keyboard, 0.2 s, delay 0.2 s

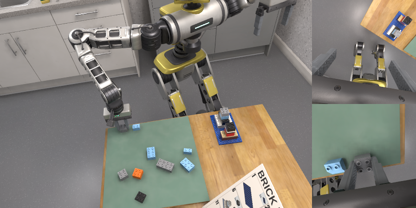R -251 790 627, 0 100 0, -99 0 -11, 30. L 354 437 744, 0 100 0, -92 0 -40, 110. Base. Camera 823, -9 72 69, 99 13 0

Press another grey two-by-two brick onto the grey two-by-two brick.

R> d7 r26 s3 x10
